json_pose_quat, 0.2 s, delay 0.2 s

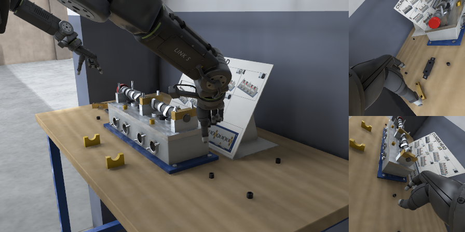R 472 -379 140, 1 0 -100, 57 82 0, 16, tips 13 19 105, 13 60 105, 5 36 63, -8 33 56, -18 33 50. L 475 459 176, 1 1 -100, -87 50 0, 61, tips 13 11 103, 12 -89 104, 6 -37 62, -8 -34 56, -18 -33 50. Base. Camera -2 -1033 442, 49 82 -30, 85 -52 -3
{"right": {"position": [0.472, -0.379, 0.140], "rotation": [0.004, 0.297, 0.955, 0.001], "gripper": 0.016, "thumb": [0.013, 0.019, 0.105], "index": [0.013, 0.060, 0.105], "middle": [0.005, 0.036, 0.063], "ring": [-0.008, 0.033, 0.056], "little": [-0.018, 0.033, 0.050]}, "left": {"position": [0.475, 0.459, 0.176], "rotation": [0.007, -0.499, 0.866, 0.001], "gripper": 0.061, "thumb": [0.013, 0.011, 0.103], "index": [0.012, -0.089, 0.104], "middle": [0.006, -0.037, 0.062], "ring": [-0.008, -0.034, 0.056], "little": [-0.018, -0.033, 0.050]}, "base": [0.000, 0.000, 0.000]}

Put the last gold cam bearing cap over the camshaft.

{"right": {"position": [0.478, -0.374, 0.139], "rotation": [0.001, 0.297, 0.955, -0.003], "index": [0.012, 0.060, 0.105], "middle": [0.005, 0.036, 0.062], "ring": [-0.009, 0.033, 0.055]}, "left": {"position": [0.481, 0.465, 0.170], "rotation": [0.002, -0.499, 0.867, 0.000], "little": [-0.017, -0.033, 0.050]}, "base": [0.041, 0.026, 0.000]}
